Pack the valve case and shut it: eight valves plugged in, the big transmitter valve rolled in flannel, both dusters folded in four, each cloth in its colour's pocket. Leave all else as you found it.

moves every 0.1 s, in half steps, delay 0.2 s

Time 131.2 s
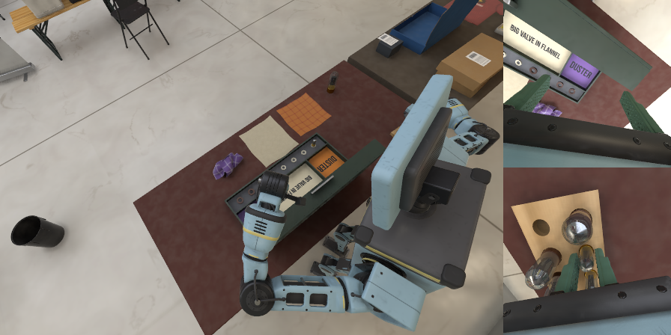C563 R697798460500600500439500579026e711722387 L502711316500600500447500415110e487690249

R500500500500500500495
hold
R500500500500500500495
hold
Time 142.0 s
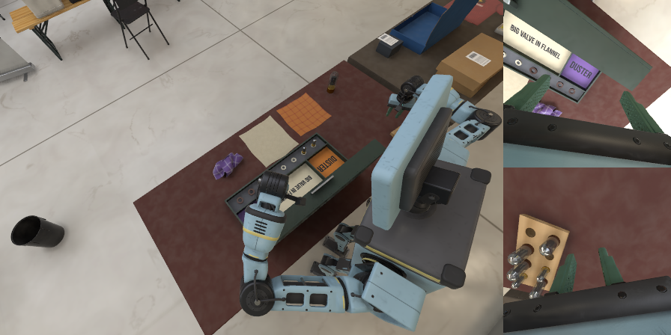C563 R669774462500600500408500538036e709711396 L502711316500600500447500415110e487690248

R592508518502534498500e506504487
R585510513500534498500e504504490
R578512508500534498500e501508492
R570520504500532500500
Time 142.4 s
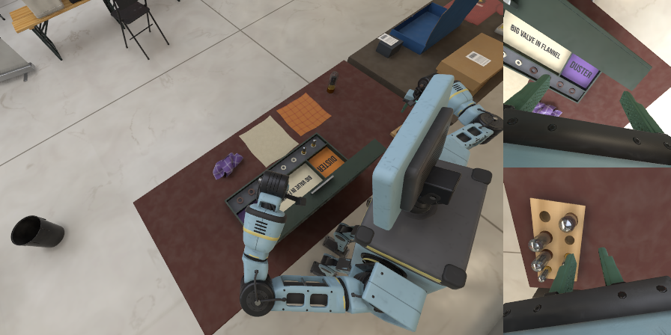C563 R690775466500600500420500560036e711712392 L502710316500600500447500415110e487689248

R557546500500524500500
R541570497502516498500
R523576496502508498500e494532501
R506568499
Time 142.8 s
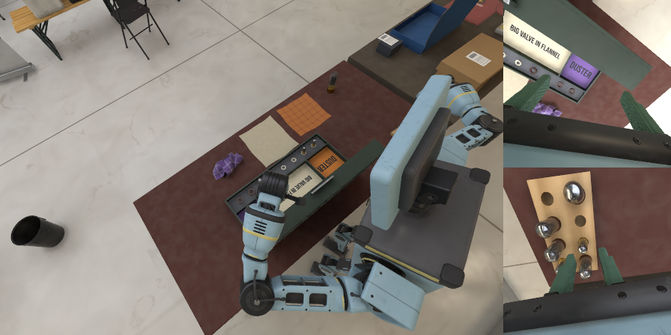C563 R706783467500600499437500578036e711715392 L502711316500600500447500415110e487690249

R500554500500500500500
R500536498
R498518500
hold
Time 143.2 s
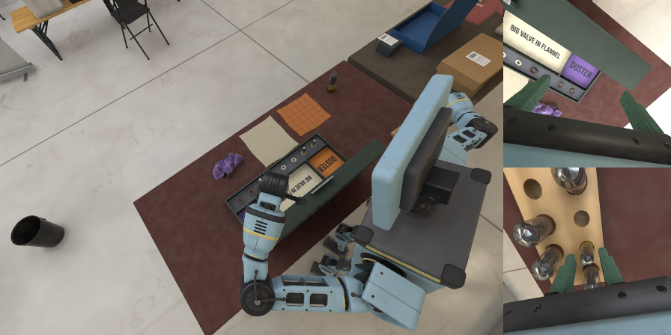C563 R708796467500600500439500579036e709720393 L502711316500600500447500415110e487690249

R500500500
hold
R500500500500500500495
hold
R500500500500500500495
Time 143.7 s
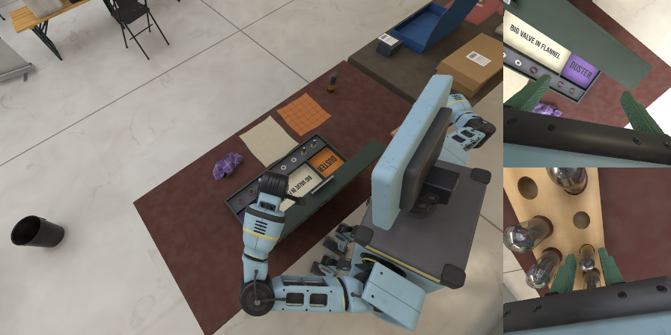C563 R708798467500600500439500579036e709720393 L502711316500600500447500415110e487690249

R500500500500500500495
hold
R500500500500500500495
hold
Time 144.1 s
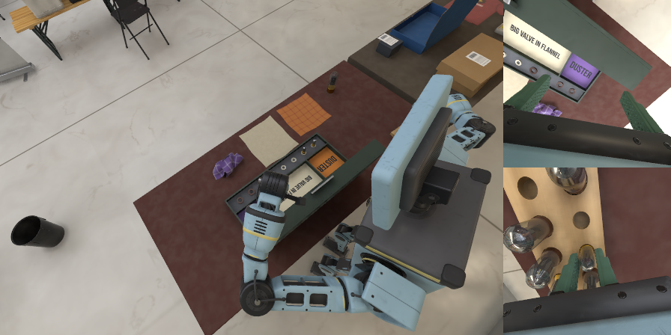C563 R708798467500600500439500579026e709720393 L502711316500600500447500415110e487690249

R500500500500500500495
hold
R500500500500500500495
hold
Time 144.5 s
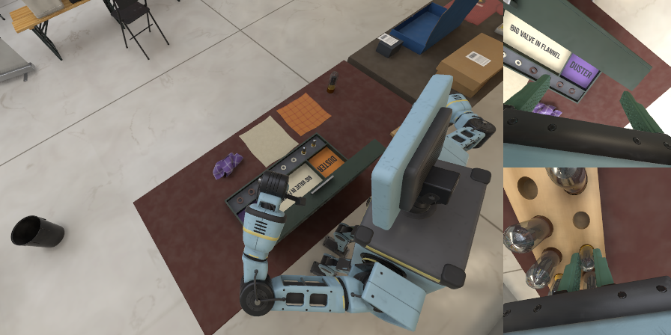C563 R708798467500600500439500579020e709720393 L502711316500600500447500415110e487690249

hold
R500490500
R500476500
R500456498e508488489
R498438500
R496420501500498500500
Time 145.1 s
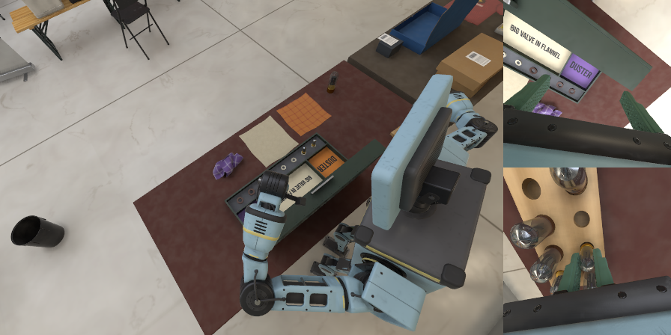C563 R708795467500600500439500579020e709719393 L502711316500600500447500415110e487690249

R487408502500494500500e511466494
R469420503498486500500e504478499
R451440504498480500500
R435466501498472500500
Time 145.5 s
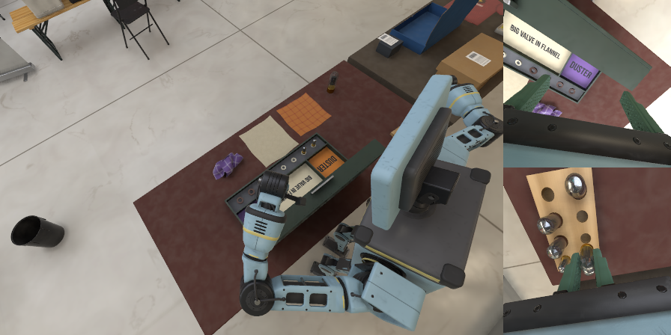C563 R706777467500600501436500577020e712713390 L502710316500600500447500415110e487690249

R427484497500468500500
R418494492500466500500
R413496487500468502500e496500510
R407496484500468502500e494504513
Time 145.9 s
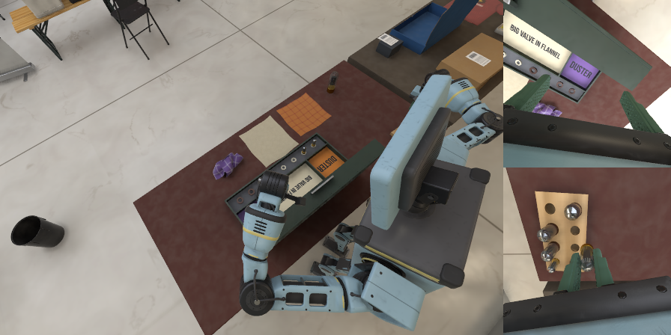C563 R692770467501600500421501562020e711710392 L502711316500600500447500415110e486690249

R404498481500466500500e491500519
R404500479498468500500e488498522
R403496477500468502500e485500526
R403498475500468502500e483498529
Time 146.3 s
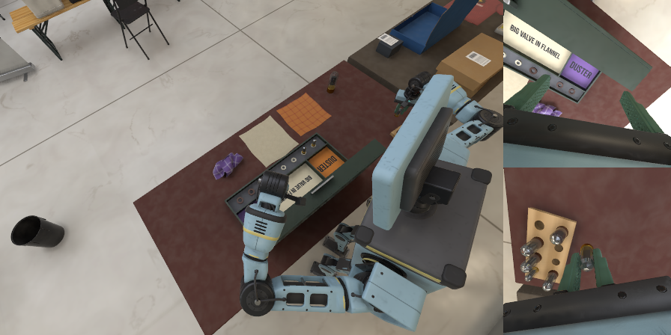C563 R671770463501600500408501540020e710710395 L502711316500600500447500415110e487690248

R403498475500470500500e477496537
R403500473498470500500
R404500471500468500500
R404500469500468502500
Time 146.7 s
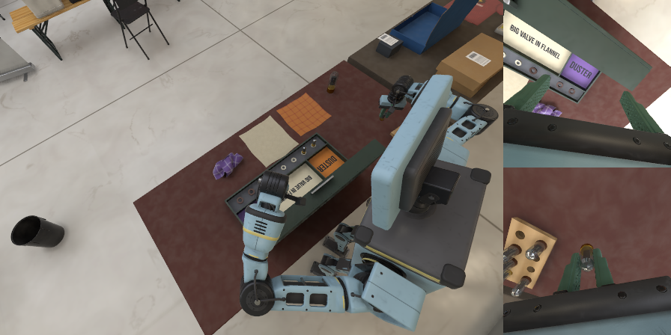C563 R650769457501600500402501518020e706709402 L502711316500600500447500415110e487690249

R404498467500470502500
R405500463500476500500e457492549
R405500461500480500500e448492552
R405498461500482500500e442486553
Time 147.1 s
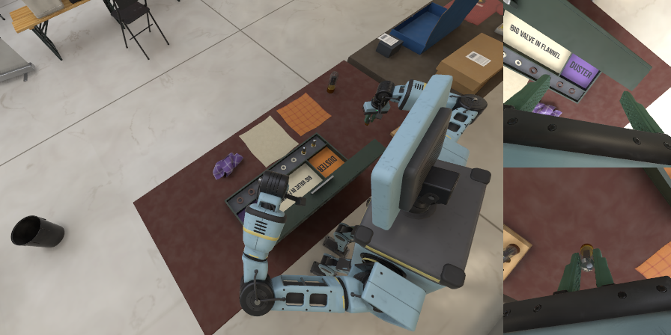C563 R627769449501600500400501493020e695706415 L502711316500600500447500415110e487690249

R408500458498484500500
R408500456498484502500
R408500456500484502500
R411502454500484500500
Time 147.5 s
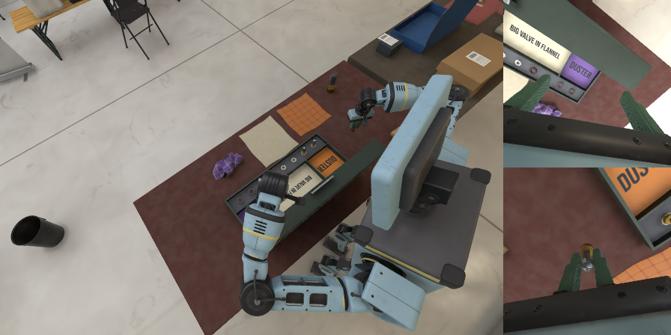C563 R609769441501600500402501482020e685703424 L502711316500600500447500415110e487690249

R411502454500484500500
R409502454500484502500
R409504452500484502500e403480530
R411504454500484500500e396478524
